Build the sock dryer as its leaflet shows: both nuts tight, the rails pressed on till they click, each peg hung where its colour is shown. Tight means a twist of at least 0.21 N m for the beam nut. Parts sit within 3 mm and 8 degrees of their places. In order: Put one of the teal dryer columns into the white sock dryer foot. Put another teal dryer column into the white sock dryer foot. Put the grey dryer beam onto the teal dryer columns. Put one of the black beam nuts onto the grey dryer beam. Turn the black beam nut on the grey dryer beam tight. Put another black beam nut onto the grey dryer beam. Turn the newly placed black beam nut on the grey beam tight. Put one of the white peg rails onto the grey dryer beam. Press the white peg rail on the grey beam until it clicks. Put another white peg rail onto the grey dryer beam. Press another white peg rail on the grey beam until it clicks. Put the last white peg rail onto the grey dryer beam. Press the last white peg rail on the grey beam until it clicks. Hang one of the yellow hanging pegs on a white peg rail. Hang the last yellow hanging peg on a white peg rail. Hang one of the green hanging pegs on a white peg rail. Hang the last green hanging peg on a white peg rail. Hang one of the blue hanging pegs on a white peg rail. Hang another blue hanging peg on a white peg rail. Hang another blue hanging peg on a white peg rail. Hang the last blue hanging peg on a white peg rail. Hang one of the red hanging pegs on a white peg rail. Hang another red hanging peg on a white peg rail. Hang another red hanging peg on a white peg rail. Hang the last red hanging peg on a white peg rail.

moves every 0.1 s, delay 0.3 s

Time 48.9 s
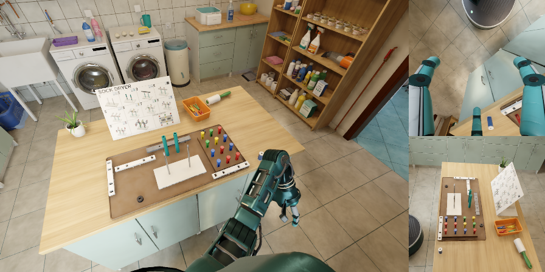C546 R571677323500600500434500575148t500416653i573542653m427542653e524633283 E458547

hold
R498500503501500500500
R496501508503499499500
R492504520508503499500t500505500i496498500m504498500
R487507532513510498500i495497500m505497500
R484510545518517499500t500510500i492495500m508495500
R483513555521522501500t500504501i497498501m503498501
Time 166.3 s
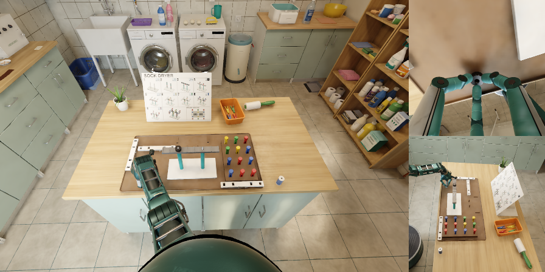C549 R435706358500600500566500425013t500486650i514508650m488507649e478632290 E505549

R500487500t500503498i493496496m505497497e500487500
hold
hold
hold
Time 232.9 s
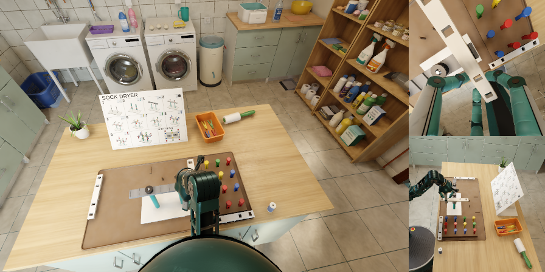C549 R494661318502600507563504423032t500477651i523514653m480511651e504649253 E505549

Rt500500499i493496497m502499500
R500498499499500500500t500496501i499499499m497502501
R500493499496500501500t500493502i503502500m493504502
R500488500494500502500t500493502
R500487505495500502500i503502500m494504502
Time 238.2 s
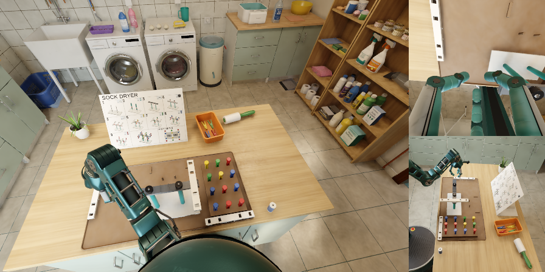C549 R415664324501600500598499482036t500473652i523513652m477513652e471635278 E505549

R456531495500485501500
R465525496500488501500
R476517497500492502500
R487509499501495502500
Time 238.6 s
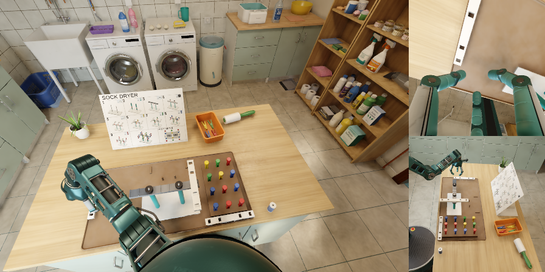C549 R397676322501600500600499503050t500467652i529517652m471517652e463630279 E505549

R496503501
hold
hold
hold
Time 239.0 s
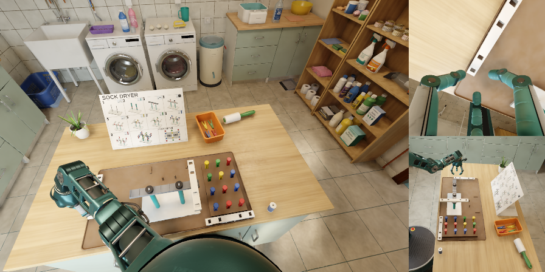C549 R385684320500600500599500516051t500467652i530517652m471517652e455622282 E505549

R500501500
R500505500e500504500
R500512500e500511500
R500519500e500518501
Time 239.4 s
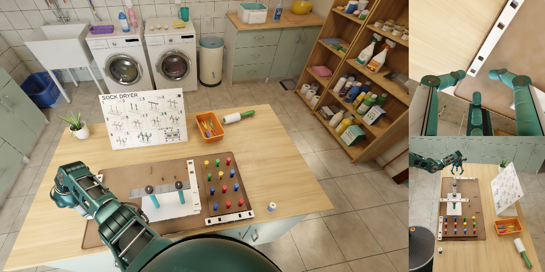C549 R385684320500600501599500517051t500467652i530517652m471517652e454622282 E505549

R500521500e500521500
R500518500e500520500
R500511500e500513500
hold
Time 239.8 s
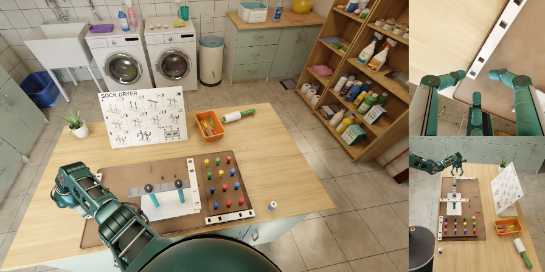C549 R385685320500600501599500517051t500467652i530517652m471517652e454623282 E505549

hold
hold
hold
R500501501
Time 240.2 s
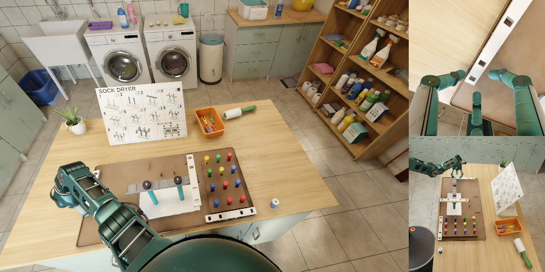C549 R385684320500600501599500517051t500467652i530517652m471517652e454622282 E505549

R501508502
R501515503
R501518502
R500516502
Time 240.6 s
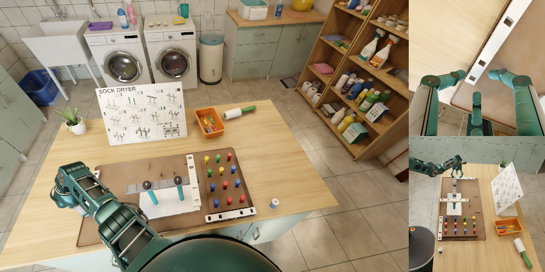C549 R385685320500600501599500517051t500467652i530517652m471517652e454622282 E505549

R499511500
R499505500
hold
hold
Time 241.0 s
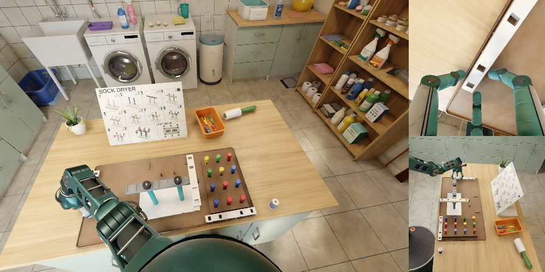C549 R385691321500600501599500517051t500467652i530517652m471517652e453620284 E505549

Rt500503500i498499500m502499500
Rt500508500i493496500m507496500
Rt500511500i490494500m510494500
Rt500505500i491495500m509495500
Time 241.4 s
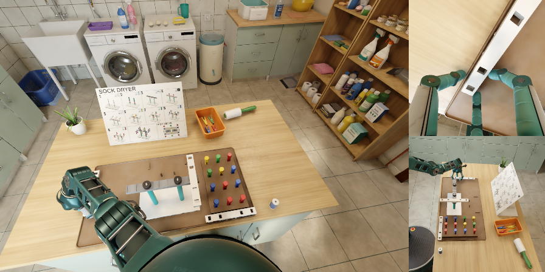C549 R385692321500600501599500517050t500467652i529517652m471517652e453619284 E505549

Rt500502499i498499499m502499499
Rt500506497i495497497m504498497
Rt500508497i494497497m504498497
R501498500t500509497i494496497m505497498
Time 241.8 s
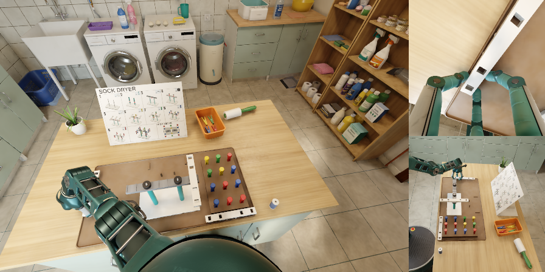C549 R385692321499600501599500517035t500473653i523513653m479512653e453619284 E505549

R501495500i494496498m504497499
R501493500i495496498m504497499
R500492500t500508498i495496498
hold
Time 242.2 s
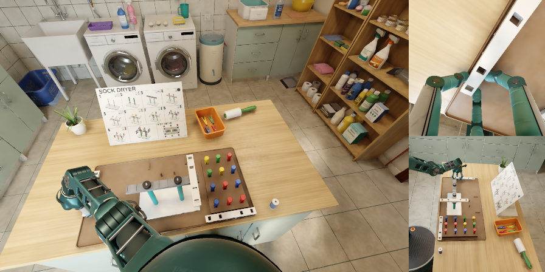C549 R385692321500600501599500517033t500474652i522512651m480512651e453620284 E505549

Ri496496498
Rt500508497i496496498m503497499
Ri496496498m503497499
R500499500i496495498m503497499
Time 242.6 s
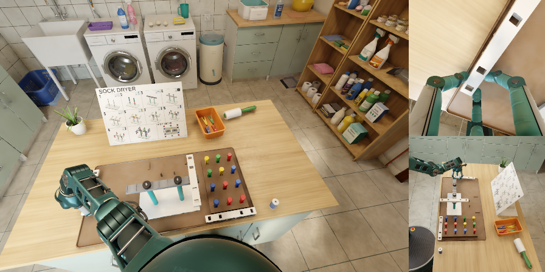C549 R385690321500600501599500517033t500474653i521512651m480512651e454621283 E505549

R500495500i496495498m503496498e500495500
R500487500i496495498m503496498e500488500
R500479500i496495498m503496498e500481500
R501474500i496495498m502496499e501479500
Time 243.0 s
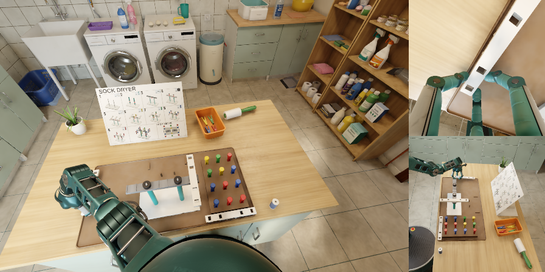C549 R385690321500600501599500517033t500474653i521512651m480512651e454621283 E505549

R501472500i497495498m502496499e501478500
R500474500i497495498m502496499e500478500
R500477500i497495498m502496499e500478500
R500479500i497495498m502496499e500478500
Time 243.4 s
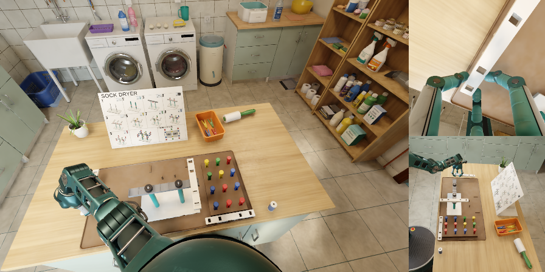C549 R385688321500600501599500517033t500474653i521512651m480512651e454621283 E505549

R500484500i497494498m502496499e499477501
R500492499i497494498m502496499e499484501
Ri497494498m502496499
Ri497494498m501496499
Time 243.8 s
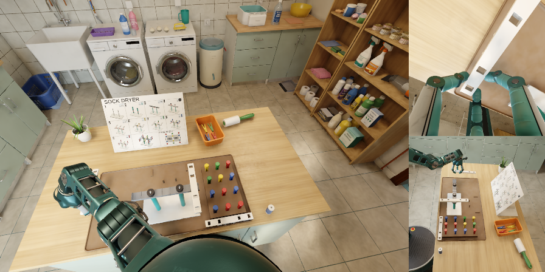C549 R385689321500600501599500517033t500474653i521512651m480512651e454621283 E505549

R500499501i497494498m501496499
Ri497494498m501496499
R501499500i498494498m501496499
R506496499500501500500i498494498m501496499
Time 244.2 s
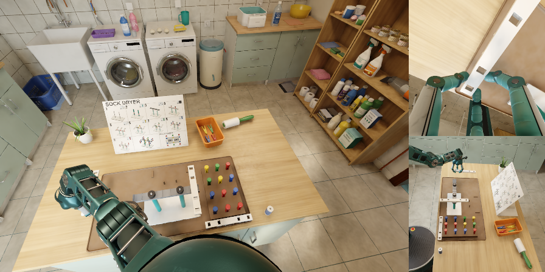C549 R385690321500600501599500517033t500474653i521512651m480512651e454620283 E505549

R513491498i498494498m501496499
R524483497501501499500i498494498m501496499
R536476494502500498500t500509497i498494499m501495500
R546470491503500497500i498494499m501495500
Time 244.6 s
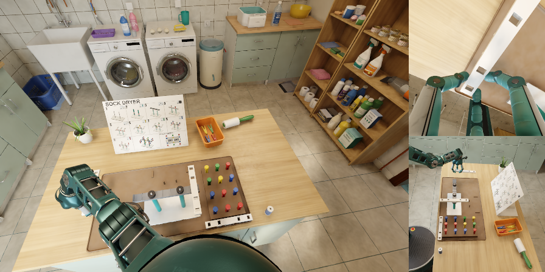C549 R388688321500600501599500516033t500474653i521512651m479512651e456624282 E505549

R552466489503500497500i498494498m501495499
R554464486502499497500i497494498m501495498
R555463483501499497500i498494498m501495498
R555467480502500497500i498494498m501495499
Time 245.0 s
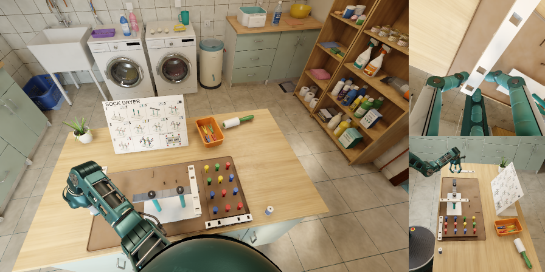C549 R405676318502600505599497516033t500474653i521512652m479512652e469635275 E505549

R557473478502500496500i498494498m501496499
R555487478502500496500i498494499m501496500
R551501482502499496500i498494499m501495500
R537512487i498494498m501495499
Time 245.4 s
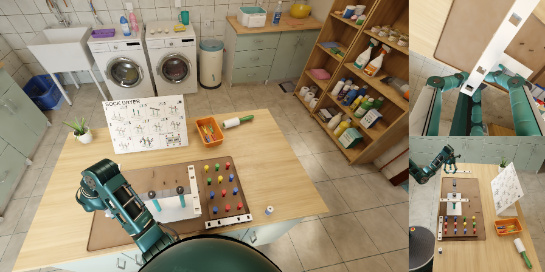C549 R425664311504600508599495516033t500474653i521512651m479512651e477641270 E505549

R521517493501500498500i498494498m501495499
R509514497i498494498m501495498
Ri498494499m501495499
R500501501500500499500i498494498m501495499
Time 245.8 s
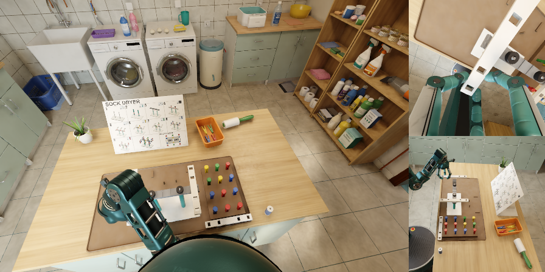C549 R443665304507599510598491517033t500474653i521512652m479512652e488646262 E505549

Ri498494498m501496499
R500500500i498494498m501495499
R499501501502499501500i498494498m501495499
R497502503504498503500i498494498m501495499
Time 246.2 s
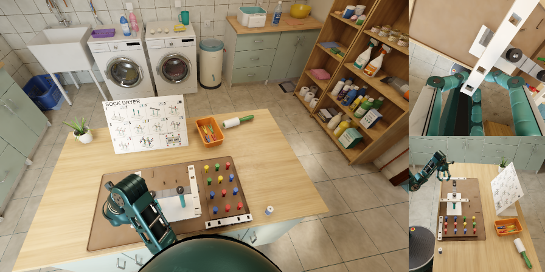C549 R445667304509599511598490516033t500474653i521512652m479512651e491647259 E505549

R497504502503498503500i498494498m501495499
R498506501502499502500i498494498m501495499
R499507500i498494499m501495499
R500507500i498495499m501495499
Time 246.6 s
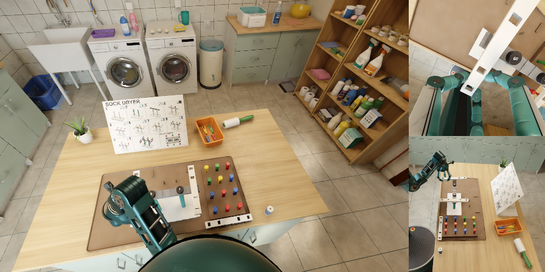C549 R444668305506599514598491518033t500474653i521512651m479512651e492648258 E505549

R500505502i498494499m501495499
R500503503i498494498m501495499
R500501503499500500500i498494498m501495499
R500500503498500500500i498495498m501495499
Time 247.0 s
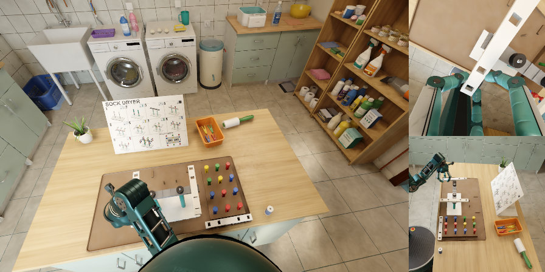C549 R444671305505599515598492518033t500474653i521512652m479512651e493648257 E505549

R499499503496500499500i498495498m501495499
R499498502493501499500i498495499m501495499
R499498501494501499500i498495499m501495499
R499500500i498495499m501495499
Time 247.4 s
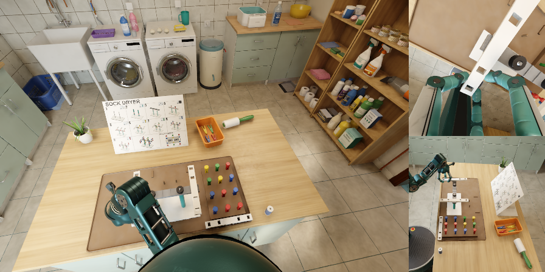C549 R444671306505599513598492518033t500474653i521512651m479512651e493648257 E505549

R498501499499500500500i498495499m501495499
R498501499500500502500i498495499m501495499
R500501500499500505500i498495499m501495499
R503502500498500509500i498495499m501495499
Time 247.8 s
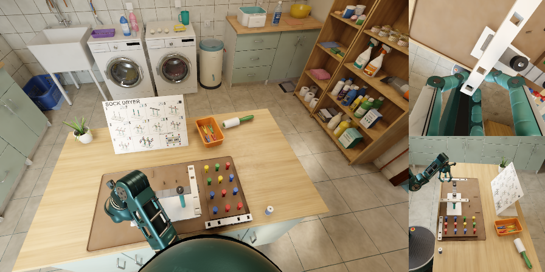C549 R443671306507600506598492518033t500474653i521512651m479512651e491647261 E505549

R503502501498500508500i498495499m501495499
R502501501i498495499m501495499
Ri498495499m501495499
Ri498495499m501495499
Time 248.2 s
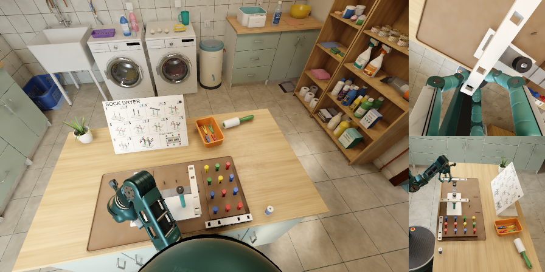C549 R443672306497600505598503518033t500474653i521512652m479512652e494648259 E505549

Ri498495499m501495499
Ri498495499m501495499
Rt500506498i499497499m501497499
Rt500501500i500499500m500499500
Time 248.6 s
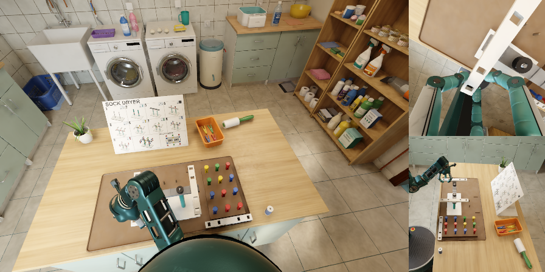C549 R444672306496600504598503518033t500474653i521512652m479512652e494648259 E505549

R500498500t500499500i501500500m499500500
R499492500497500498500t500499500i501501500m498501500
R499488502496500496500t500499499i502501500m498501500
R498488507497500497500t500498499i503502500m497502500
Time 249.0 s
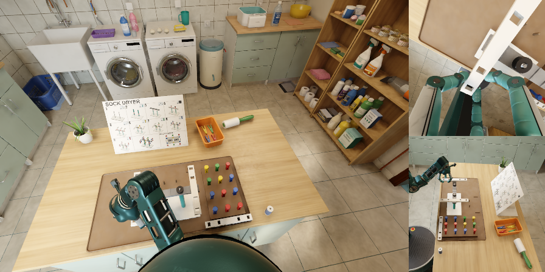C549 R444671306496600504598503518035t500472653i522512652m479512652e494648259 E505549

R497490512t500502500i497499501m502499501
R496493519t500501500
R495497524t500499500
R493500527t500499500i495497500m505497500
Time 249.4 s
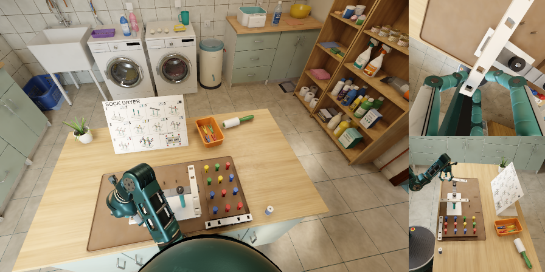C549 R443667308500600500598500518039t500471652i524514652m477513652e491646264 E505549

R493501527t500499500i495497500m505497500
R493502523i495497500m505497500
R495502517i495497500m505497500
R497501509i495497500m505497500
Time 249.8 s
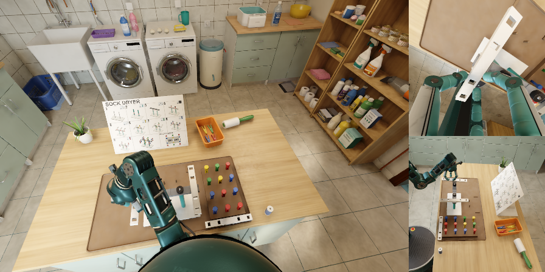C549 R441666318500600500598500518032t500471653i519511653m481511653e487643271 E505549

Ri495497500m505497500
Ri495497500m505497500
Ri494497500m505497500
Ri494497499m505497499
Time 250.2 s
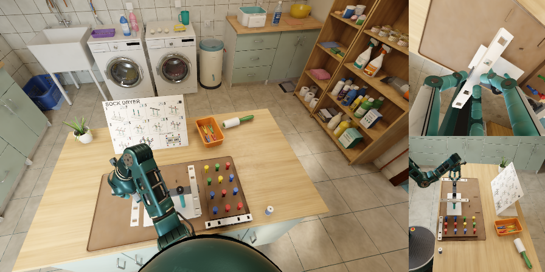C549 R439667324500600500598500518022t500471653i512507653m487507653e485641277 E505549

Ri494497499m506497499
Rt500506498i492496495m507496495
Rt500517494i481489487m518489487
Rt500505501i498499500m503498500
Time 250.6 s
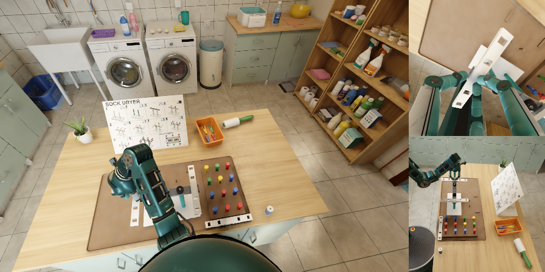C549 R439667324500600500598500518014t500471653i507504653m492505653e485641276 E505549

Rt500501502
Rt500499503i498499500
Rt500504501
Rt500505500
